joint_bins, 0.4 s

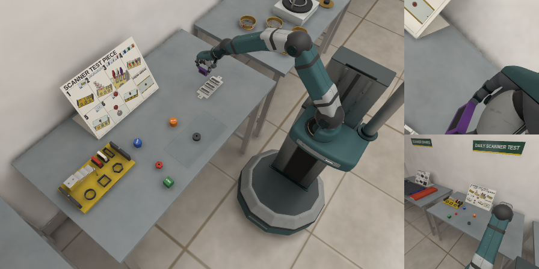R joints 90 37 91 15 0, 71 -648 101, 0 1 -100, -1 -100 -1, 29, tips 15 16 124, 15 76 125, 6 45 63. Torso joints 572. Base. Camera 1024 12 1301, -45 -30 -85, -61 79 5

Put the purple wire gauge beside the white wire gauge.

128 153 80 150 128 38 128 128 128 128 128 128 128 128 128 128 128 128 128
